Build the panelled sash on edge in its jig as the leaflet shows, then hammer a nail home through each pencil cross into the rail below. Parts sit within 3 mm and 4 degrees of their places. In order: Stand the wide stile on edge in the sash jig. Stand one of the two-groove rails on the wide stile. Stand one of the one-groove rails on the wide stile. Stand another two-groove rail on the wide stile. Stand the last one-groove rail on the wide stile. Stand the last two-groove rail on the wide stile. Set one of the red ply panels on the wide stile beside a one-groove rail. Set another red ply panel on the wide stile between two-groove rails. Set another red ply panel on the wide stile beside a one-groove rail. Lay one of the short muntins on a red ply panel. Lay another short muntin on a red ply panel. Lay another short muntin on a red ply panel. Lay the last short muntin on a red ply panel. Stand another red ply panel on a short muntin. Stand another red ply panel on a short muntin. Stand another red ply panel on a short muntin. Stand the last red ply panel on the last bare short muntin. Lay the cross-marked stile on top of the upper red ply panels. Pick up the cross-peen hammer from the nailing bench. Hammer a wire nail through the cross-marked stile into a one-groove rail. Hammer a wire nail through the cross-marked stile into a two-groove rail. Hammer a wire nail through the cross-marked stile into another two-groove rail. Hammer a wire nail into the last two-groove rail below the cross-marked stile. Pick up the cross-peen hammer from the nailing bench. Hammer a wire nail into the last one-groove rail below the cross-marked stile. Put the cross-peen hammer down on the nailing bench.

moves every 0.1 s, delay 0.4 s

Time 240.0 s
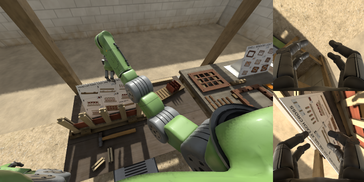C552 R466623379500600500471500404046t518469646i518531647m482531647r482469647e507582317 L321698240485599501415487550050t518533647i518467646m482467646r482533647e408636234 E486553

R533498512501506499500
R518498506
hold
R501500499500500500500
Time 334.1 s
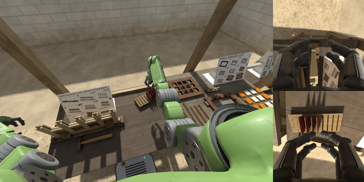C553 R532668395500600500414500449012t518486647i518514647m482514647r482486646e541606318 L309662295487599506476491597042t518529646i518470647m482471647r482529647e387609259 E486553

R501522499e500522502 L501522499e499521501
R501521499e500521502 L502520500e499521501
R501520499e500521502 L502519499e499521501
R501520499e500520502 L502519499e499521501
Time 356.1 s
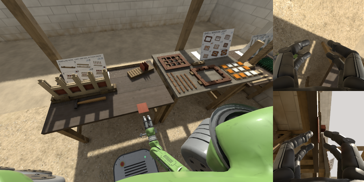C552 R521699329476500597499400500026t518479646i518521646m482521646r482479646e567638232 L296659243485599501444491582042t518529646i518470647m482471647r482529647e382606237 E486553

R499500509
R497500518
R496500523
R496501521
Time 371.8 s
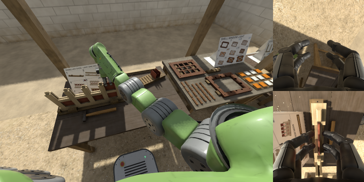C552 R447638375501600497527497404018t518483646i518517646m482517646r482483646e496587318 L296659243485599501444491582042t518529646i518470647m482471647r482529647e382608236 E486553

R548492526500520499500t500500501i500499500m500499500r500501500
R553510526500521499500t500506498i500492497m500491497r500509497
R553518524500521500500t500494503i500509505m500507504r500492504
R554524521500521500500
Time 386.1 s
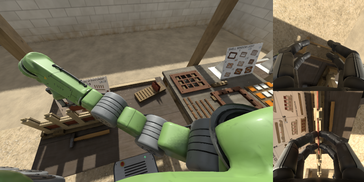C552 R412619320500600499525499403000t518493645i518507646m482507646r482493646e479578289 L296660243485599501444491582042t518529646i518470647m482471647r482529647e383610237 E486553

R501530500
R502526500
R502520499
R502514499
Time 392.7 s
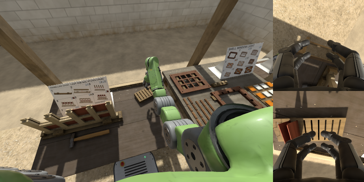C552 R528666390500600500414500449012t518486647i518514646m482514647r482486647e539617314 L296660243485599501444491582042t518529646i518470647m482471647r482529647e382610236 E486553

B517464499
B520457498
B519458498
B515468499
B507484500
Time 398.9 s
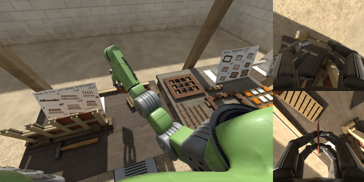C552 R467631364502600501471502404000t518493646i518507646m482507646r482493645e511591304 L296661243485599501444491582042t518529646i518470647m482471647r482529647e382611237 E486553

R453464485500482501500
R454464485500482502500
R458465485500483502500t500529481i500459467r500540470e469469502
R467471488500486502500
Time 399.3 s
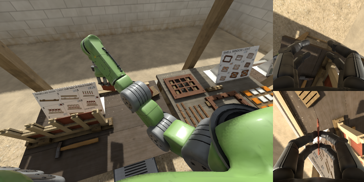C552 R446617357502600500496500400000t518493646i518507646m482507646r482493645e498576305 L296661243485599501444491582042t518529646i518470647m482471647r482529647e382611236 E486553

R477479492500490502500
R489489496
R498495498500498501500
R503499499
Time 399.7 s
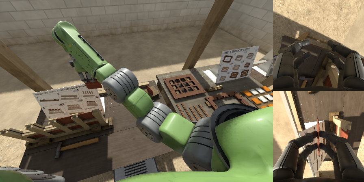C552 R428604352501600499520499402000t518493646i518507646m482507646r482493645e487562305 L296661243485599501444491582042t518529646i518470647m482471647r482529647e382612237 E486553

R503499499501500501500
hold
hold
hold
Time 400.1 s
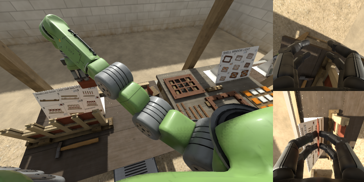C552 R425601351500600499525499403000t518493646i518507646m482507646r482493645e484559305 L297661243485599501444491582042t518529646i518470647m482471647r482529647e382612237 E486553

hold
R503499499
R504499499
hold
R503499498
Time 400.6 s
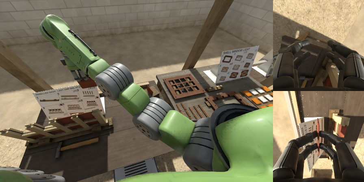C552 R425601351500600500524500403000t518493646i518507646m482507646r482493645e484560305 L296661243485599501444491582042t518529646i518470647m482471647r482529647e382611237 E486553

hold
hold
B499501500
B497506500
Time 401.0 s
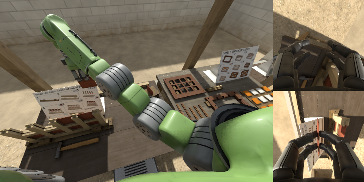C552 R425601351500600500524500403000t518493646i518507646m482507646r482493645e485560305 L296661243485599501444491582042t518529646i518470647m482471647r482529647e382611236 E486553

B493515500
B489523500
B485531500
B481537500
Ri500459466m500458466r500540471 B479543500
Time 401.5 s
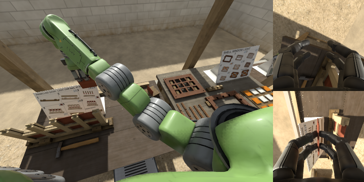C553 R425601350499600499524500403000t518493646i518507646m482507646r482493645e483560304 L296661242485599501444491582042t518529646i518470647m482471647r482529647e381611235 E486553

B477547500
B475551500
B473553500
B473555500
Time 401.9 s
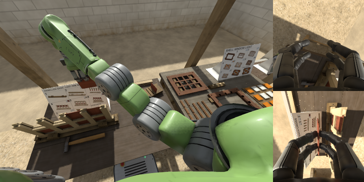C553 R425601350500600500524500403000t518493646i518507646m482507646r482493645e484560304 L296662242485599501444491582042t518529646i518470647m482471647r482529647e382611236 E486553

B474554500
B474553500
B475551500
B477547500
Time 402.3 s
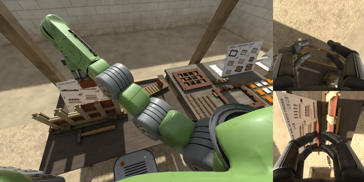C553 R425601351500600500524500403000t519493646i518507646m482506646r482492645e484560305 L296661243485599501444491582042t518529646i518470647m482471647r482529647e382611236 E486553

R504499499 B480541500
B482535500
B485530500
B489522500
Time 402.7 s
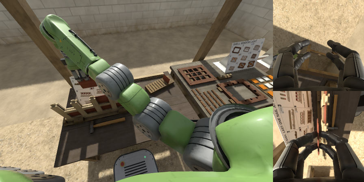C552 R425601351500600500524500403000t519493646i518507646m482506646r482492646e485560306 L297662243485599501444491582042t518529646i518470647m482471647r482529647e383612237 E486553

B493514500
hold
hold
hold
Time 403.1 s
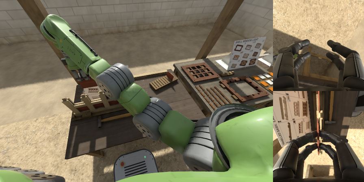C552 R426601351500600500524500403000t519493646i518507646m482506646r482492645e486560306 L297662244485599501444490582042t518529646i518470647m482471647r482529647e383612237 E486553

hold
hold
hold
hold
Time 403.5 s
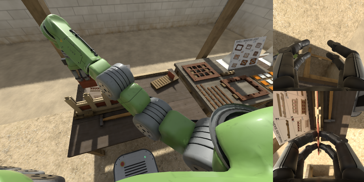C552 R426601351500600500524500403000t519493646i518507646m482506646r482492645e485560305 L297661243485599501444491582042t518529646i518470647m482471647r482529647e383612237 E486553

hold
hold
hold
hold
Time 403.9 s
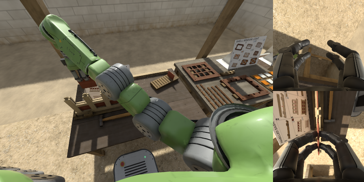C552 R425601351500600500524500403000t519493646i518507646m482506646r482492646e485560305 L296662243485599501444491582042t518529646i518470647m482471647r482529647e382611237 E486553

R502510497
R502521497
R503525497
R503520498
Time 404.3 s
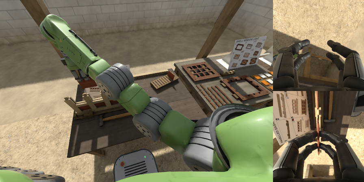C553 R425601351500600500524500403000t519493646i518507646m482506646r482492646e485560305 L296661243485599501444491582042t518529646i518470647m482471647r482529647e382612236 E486553

R503512498i500458465
hold
hold
hold
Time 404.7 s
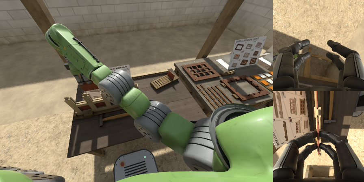C552 R426610350500600500524500403000t519493646i518507646m482506646r482492646e485568305 L296661243485599501444491582042t518529646i518470647m482471647r482529647e382611237 E486553

hold
hold
R501499498
hold
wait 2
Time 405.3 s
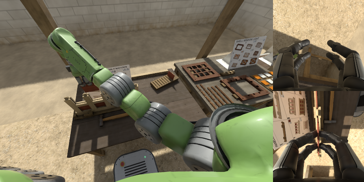C552 R426611350500600500524500403000t519493646i518507645m482506646r482492646e485569304 L296661243485599501444491582042t518529646i518470647m482471647r482529647e382611237 E486553

R505504500500499499500
R507509502499498499500
R506513501
R503512500
R502511499
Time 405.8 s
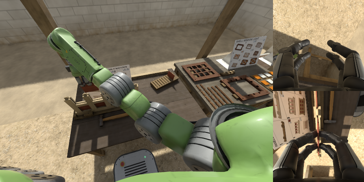C552 R425611350500600500524500403000t519493646i518507645m482506646r482492646e485569304 L296661243485599501444491582042t518529646i518470647m482471647r482529647e382611236 E486553

R502510499
R502509498
R502507498
R502504499
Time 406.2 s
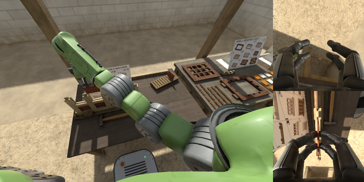C552 R426616351501600499526499403000t519493646i518507645m482506646r482492646e486573305 L296661243485599501444491582042t518529646i518470647m482471647r482529647e382611236 E486553

hold
hold
hold
R503511498
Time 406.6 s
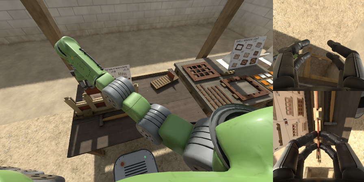C552 R426620351501600499526499403000t519493646i518507645m482506646r482492646e486575305 L296661243485599501444491582042t518529646i518470647m482471647r482529647e382611236 E486553

R503523499
R503531499
R502530500
R502526499
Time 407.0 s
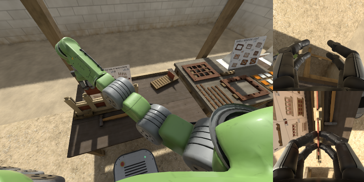C552 R426622351501600499526499403000t519493646i518507645m482506646r482492646e486577305 L296661243485599501444491582042t518529646i518470647m482471647r482529647e382611237 E486553

R502520499
R502515499
R502511499
R502507498
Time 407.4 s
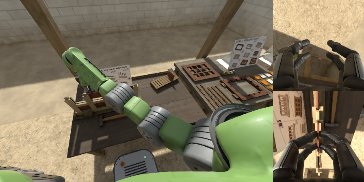C552 R427633351501600498526498403000t518493646i518507645m482506646r482492645e486583305 L296661243485599501444491582042t518529646i518470647m482471647r482529647e382611236 E486553

hold
R502499499
hold
Rt500529482i500458464m500458467r500540472
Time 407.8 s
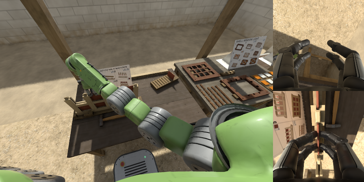C552 R427640351501600499526498403000t519493646i518507645m482506646r482492645e487588304 L296661243485599501444491582042t518529646i518470647m482471647r482529647e382611237 E486553

hold
Rt500515492i500475485m500476486r500522488
Rt500500499i500499500m500499500r500501500
Rt500499500i500501500m500501500r500499500
Rt500499500i500501500m500501500r500499500
Rt500499499i500501499m500501499r500499499
Rt500498499i500502499m500502499r500498499
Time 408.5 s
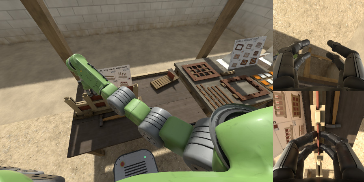C552 R427640351501600499526499403000t518491646i518507646m482507646r482491646e487588304 L296661243485599501444491582042t518529646i518470647m482471647r482529647e382611237 E486553

Rt500493500i500508500m500508500r500493500
Rm500508501
Rt500496501r500496501
Rm500502500
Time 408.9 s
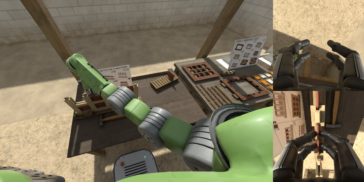C552 R427640351501600499526499403004t518489646i518509646m482509646r482489646e487588304 L296661243485599501444491582042t518529646i518470647m482471647r482529647e382611237 E486553

hold
hold
R502484498
R503470500
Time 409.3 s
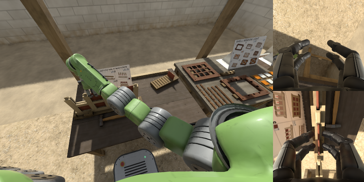C552 R427640351501600499526499403018t518483647i518517646m482517647r482483646e487588304 L296661243485599501444491582042t518529646i518470647m482471647r482529647e382611237 E486553

R511461509500504500500
R522465519499508500500
R534474530500511500500
R543488537500514500500
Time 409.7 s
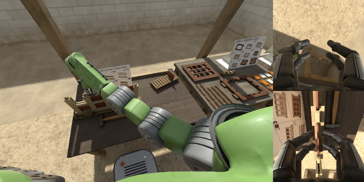C552 R427634351500600499526499403018t518483647i518517646m482517646r482483647e487585304 L296661243485599501444491582042t518529646i518470647m482471647r482529647e382611236 E486553

R548501539500515499500
R549508538500515499500
R550513535500515500500
R551516532500516500500
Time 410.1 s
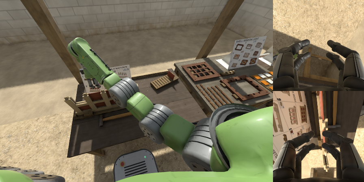C552 R438624363500600499512499401018t518483647i518517646m482517646r482483647e492579311 L296661243485599501444491582042t518529646i518470647m482471647r482529647e382612237 E486553

R552517529501515500500
R553517527501515499500
R554516525500515499500
R555516524500516500500
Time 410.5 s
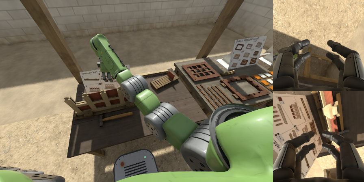C553 R456628376500600498492498400018t518483647i518517646m482517646r482483647e500582316 L296661243485599501444491582042t518529646i518470647m482471647r482529647e382611236 E486553

R557517521501516500500
R557516518501515499500
R558516515500515499500
R559516513500515500500
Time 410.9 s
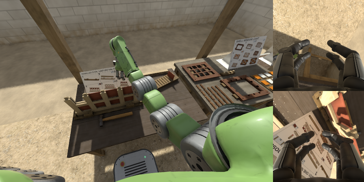C552 R480636389500600498468498405018t518483647i518517646m482517646r482483647e514590323 L296661243485599501444491582042t518529646i518470647m482471647r482529647e382611236 E486553

R559516511501516500500
R559516508501516500500
R560517505500516499500
R560518503500515499500
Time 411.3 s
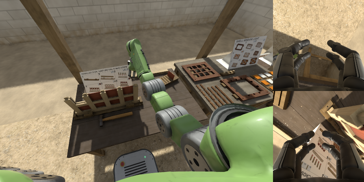C553 R500642396500600498450499413018t518483647i518517646m482517646r482483647e523595325 L296661243485599501444491582042t518529646i518470647m482471647r482529647e382611236 E486553

R559521501501515500500
R556525499501515500500
R552530496500514499500
R545531495500512499500
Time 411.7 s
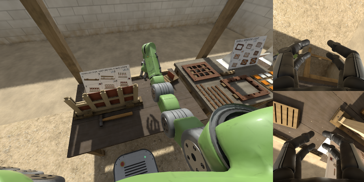C553 R527650399500600499430499428018t518483647i518517646m482517646r482483647e538603325 L296661243485599501444491582042t518529646i518470647m482471647r482529647e382611236 E486553

R535527495501509500500
R525520496501506500500
R513511498
R505503499500502500500
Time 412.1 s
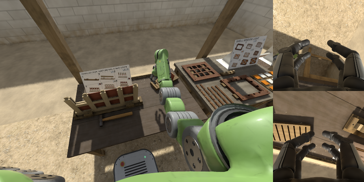C553 R548662399500600499417500444018t518483647i518517646m482517646r482483647e547610323 L296661243485599501444491582042t518529646i518470647m482471647r482529647e381611236 E486553

R501500499500501500500
hold
hold
B504495500
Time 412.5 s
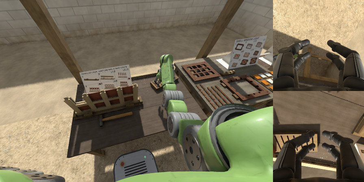C553 R554667398500600500414500449018t518483647i518517646m482517646r482483647e550612322 L296661243485599501444491582042t518529646i518470647m482471647r482529647e381611236 E486553

B510485500
B518474500
B525464500
B531456500
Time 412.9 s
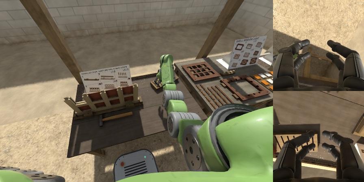C552 R554667398500600500414500449018t518483647i518517646m482517646r482483647e551612321 L296661243485599501444491582042t518529646i518470647m482471647r482529647e381611236 E486553

B535449500
B538446500
B539445500
B538447500
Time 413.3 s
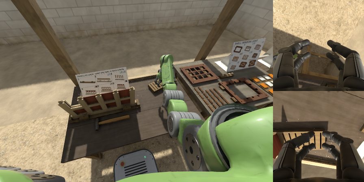C552 R555667399500600500414500449018t518483647i518517646m482517646r482483647e552612323 L297662244485599501444490582042t518529646i518470647m482471647r482529647e383612238 E486553

B535450500
B530456500
B525464500
B519473500
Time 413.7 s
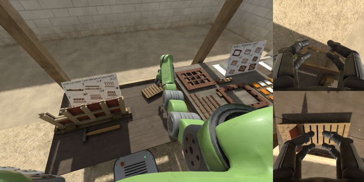C553 R554667398500600500414500449018t518483647i518517646m482517646r482483647e550612321 L296661243485599501444491582042t518529646i518470647m482471647r482529647e381611236 E486553

B511484500
hold
hold
hold
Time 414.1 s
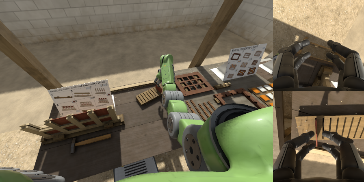C553 R553668397500600500414499449018t518483647i518517646m482517646r482483647e549612320 L295660242485599501444491582042t518529646i518470647m482471647r482529647e380611235 E486553

hold
hold
hold
hold
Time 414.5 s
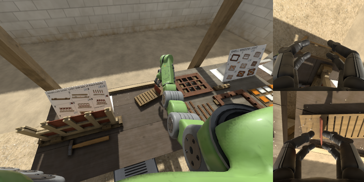C553 R554667398500600500414500449018t518483647i518517646m482517646r482483647e550613321 L296661242485599501444490582042t518529646i518470647m482471647r482529647e381611236 E486553

hold
hold
hold
R498508495500500499500
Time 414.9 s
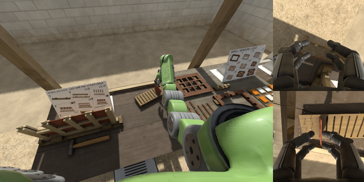C553 R554668398500600500414500449018t518483647i518517646m482517646r482483647e550612321 L296661243485599501444491582042t518529646i518470647m482471647r482529647e381611236 E486553

R496517493501501499500
R496523493501501499500
R499520497
R500517499
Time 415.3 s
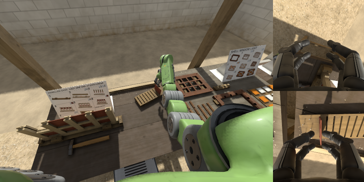C552 R554668398501600500414500449018t518483647i518517646m482517646r482483647e550613321 L296661243485599501444491582042t518529646i518470647m482471647r482529647e382611236 E486553

R501512499
R501507499
hold
hold
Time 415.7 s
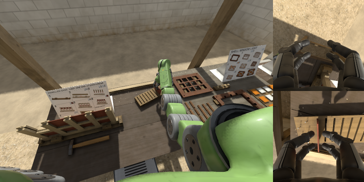C553 R553676396502600501414502450018t518483647i518517646m482517646r482483647e549617319 L296661243485599501444491582042t518529646i518470647m482471647r482529647e381611236 E486553

hold
hold
hold
R501499500
hold
